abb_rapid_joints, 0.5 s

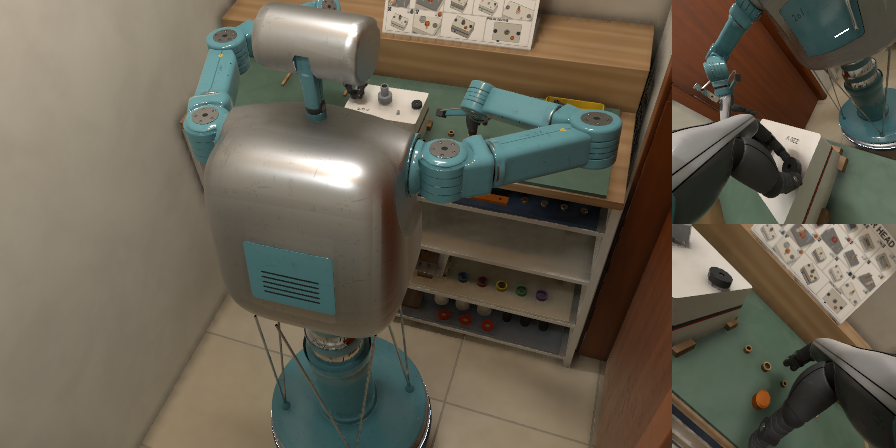R joints 94 62 -98 126 43 -68 76, 494 -238 882, 0 0 -100, 100 0 0, 96, tips 15 -12 123, 21 102 125, 4 106 125. L joints 99 24 -91 65 127 -82 -83, 537 93 936, 1 -1 -100, 50 87 -1, 12, tips 16 -27 125, 15 -64 125, 7 -45 63. Torso joints 248. Base. Camera -765 -413 1984, 60 29 -74, 32 -94 -10
T_ROB_R: MoveAbsJ [94.3,61.6,-98.0,126.4,43.4,-68.3,75.8], vmax, fine, tool0;
T_ROB_R: g_MoveTo 96.0;
T_ROB_R: Set_thumb [15.4,-12.1,123.1];
T_ROB_R: Set_index [20.5,102.4,125.3];
T_ROB_R: Set_middle [3.8,105.8,125.1];
T_ROB_L: MoveAbsJ [99.2,24.1,-91.3,64.7,126.8,-81.5,-83.0], vmax, fine, tool0;
T_ROB_L: g_MoveTo 12.1;
T_ROB_L: Set_thumb [15.8,-27.5,124.6];
T_ROB_L: Set_index [15.1,-64.0,125.0];
T_ROB_L: Set_middle [6.9,-45.2,63.0];
Set_torso [248.1];
Set_base [0.0,0.0,0.0];

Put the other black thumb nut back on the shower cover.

T_ROB_R: Set_thumb [15.5,-12.0,123.3];
T_ROB_R: Set_index [20.9,105.6,124.2];
T_ROB_R: Set_middle [3.8,106.0,125.1];
T_ROB_L: MoveAbsJ [99.2,24.1,-91.3,64.6,126.8,-81.6,-83.0], vmax, fine, tool0;
T_ROB_L: g_MoveTo 17.8;
T_ROB_L: Set_thumb [16.0,-22.7,124.7];
T_ROB_L: Set_index [15.1,-68.9,125.3];
T_ROB_L: Set_middle [6.9,-44.5,63.7];
